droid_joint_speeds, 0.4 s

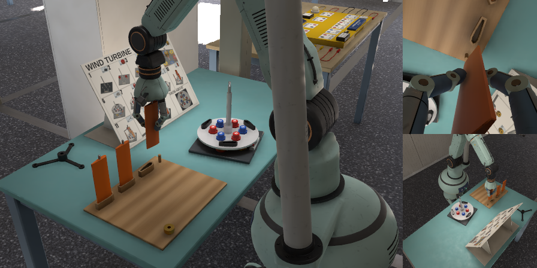R joints 4 11 117 1 42 4, 395 -25 146, 0 1 -100, 99 -16 0, 8, tips 0 -13 147, 10 6 144, -10 7 145. Torso joints 230. Base. Camera -242 794 713, 44 -75 -50, -86 -50 0

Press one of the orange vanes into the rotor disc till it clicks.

[0.20, -0.07, -0.02, 0.02, 0.09, 0.48, 1.00, 0.000, 0.003, -0.001, 0.003, 0.002, 0.003, -0.005, -0.001, 0.003, 0.000, 0.000, 0.000, 0.000]
